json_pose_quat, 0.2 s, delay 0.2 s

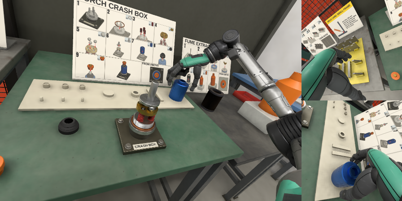R 533 -531 68, 0 -1 -100, 71 71 0, 78, tips 15 0 124, 23 93 125, 7 93 125, -10 40 66, -21 39 59. L 469 83 285, 0 0 -100, -100 0 0, 96, tips 15 12 123, 21 -106 124, 4 -106 125, -13 -107 122, -28 -104 102. Base. Head -42 14. Camera 251 -63 275, 57 -65 -51, -61 -74 27
{"right": {"position": [0.533, -0.531, 0.068], "rotation": [0.002, 0.384, 0.923, -0.002], "gripper": 0.078, "thumb": [0.015, 0.000, 0.124], "index": [0.023, 0.093, 0.125], "middle": [0.007, 0.093, 0.125], "ring": [-0.010, 0.040, 0.066], "little": [-0.021, 0.039, 0.059]}, "left": {"position": [0.469, 0.083, 0.285], "rotation": [0.000, 0.707, -0.707, 0.000], "gripper": 0.096, "thumb": [0.015, 0.012, 0.123], "index": [0.021, -0.106, 0.124], "middle": [0.004, -0.106, 0.125], "ring": [-0.013, -0.107, 0.122], "little": [-0.028, -0.104, 0.102]}, "base": [0.000, 0.000, 0.000], "head": [-0.732, 0.243]}

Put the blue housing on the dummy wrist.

{"right": {"gripper": 0.040, "thumb": [0.015, 0.016, 0.124], "index": [0.023, 0.074, 0.125], "middle": [0.007, 0.075, 0.125]}}
